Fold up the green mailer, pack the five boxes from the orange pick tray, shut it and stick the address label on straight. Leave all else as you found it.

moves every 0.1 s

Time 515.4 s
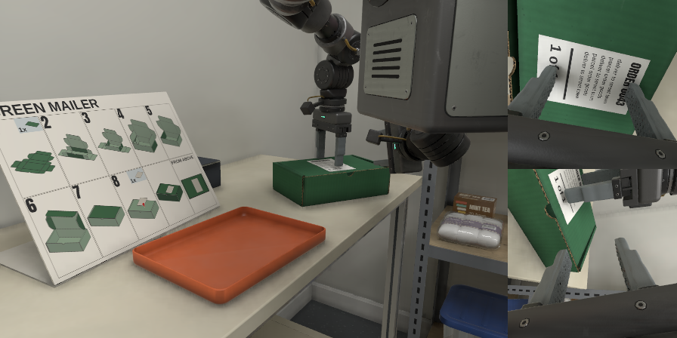C514 R568541473480526595491403524050e633487460 L547555503499600502463497593084e517463452

hold
hold
hold
L500500500
L500503500
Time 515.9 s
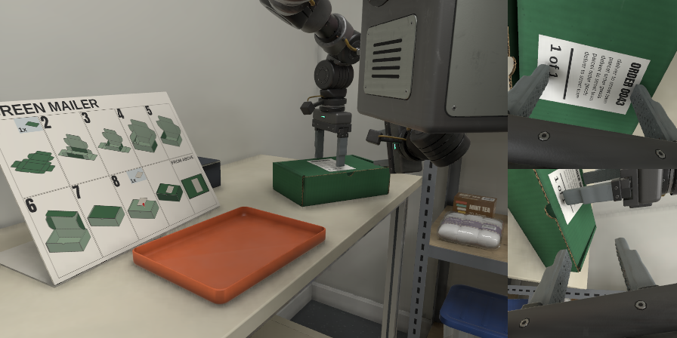C514 R568541473480526595491403524050e633487460 L547555503499600502463497593091e517462452

L500506500
L500507500
L500506500
hold
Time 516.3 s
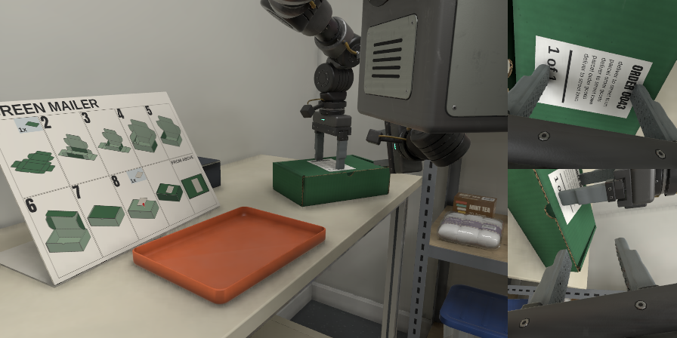C514 R568541473480526595491403524050e633487460 L547557503499600503463497593090e517464452

hold
L500498500
L500490500
L500478500
